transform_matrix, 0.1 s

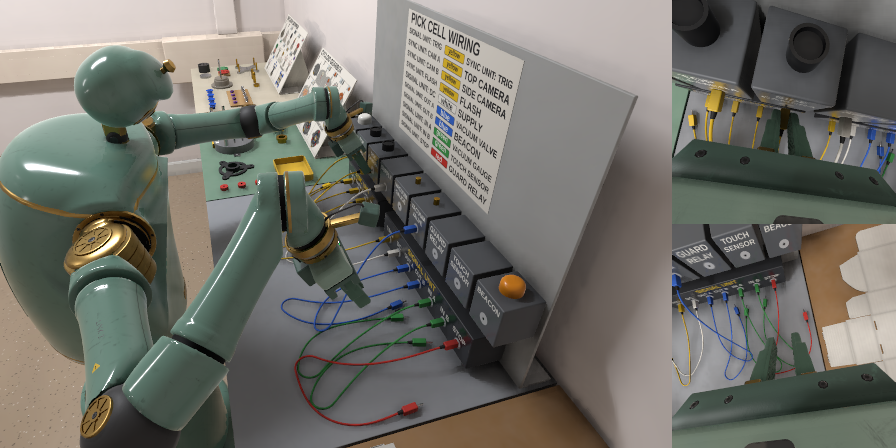R 454 -379 257, 50 0 -87, 0 -100 0, 22. L 647 128 177, 49 0 -87, 0 -100 0, 12. Camera 281 -844 742, 23 78 -58, 96 -29 0
right matrix: 0.867 0.000 0.498 0.454 0.000 -1.000 -0.001 -0.379 0.498 0.001 -0.867 0.257; gripper: 0.022
left matrix: 0.871 -0.001 0.491 0.647 0.000 -1.000 -0.002 0.128 0.491 0.002 -0.871 0.177; gripper: 0.012

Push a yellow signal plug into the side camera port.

right matrix: 0.868 0.000 0.497 0.455 0.000 -1.000 -0.001 -0.378 0.497 0.001 -0.868 0.257
left matrix: 0.867 -0.001 0.497 0.657 0.000 -1.000 -0.002 0.128 0.497 0.002 -0.867 0.177; gripper: 0.000
